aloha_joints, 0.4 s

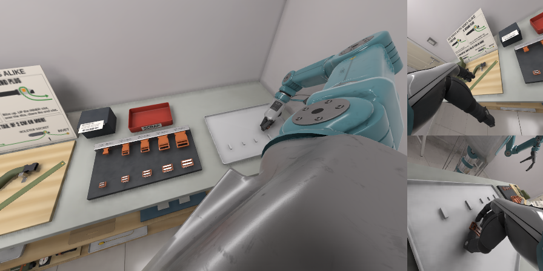R joints 51 95 -97 63 154 -75 -144, 191 -608 2, 0 1 -100, 12 99 1, 17, tips 17 25 106, 17 69 107, 6 44 75. L joints 52 36 -24 129 41 -115 44, 462 226 227, 0 0 -100, -100 0 0, 96, tips 15 12 123, 21 -106 124, 4 -106 125. Torso joints 328. Base. Head -49 52. Camera 111 -57 527, 41 -47 -78, -75 -66 0
[0.911, 0.633, -0.423, 2.253, 0.720, -2.010, 0.770, 1.00, 0.015, 0.012, 0.123, 0.021, -0.106, 0.124, 0.004, -0.106, 0.125, 0.885, 1.655, -1.692, 1.099, 2.681, -1.309, -2.506, 0.17, 0.017, 0.025, 0.106, 0.017, 0.069, 0.107, 0.006, 0.044, 0.075, 0.328, 0.000, 0.000, 0.000, -0.850, 0.899]

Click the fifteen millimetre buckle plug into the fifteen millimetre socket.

[0.911, 0.633, -0.423, 2.253, 0.720, -2.010, 0.770, 1.00, 0.015, 0.012, 0.123, 0.021, -0.106, 0.124, 0.004, -0.106, 0.125, 0.882, 1.653, -1.695, 1.097, 2.684, -1.307, -2.511, 0.10, 0.017, 0.030, 0.106, 0.017, 0.064, 0.107, 0.006, 0.044, 0.074, 0.328, 0.000, 0.000, 0.000, -0.850, 0.899]
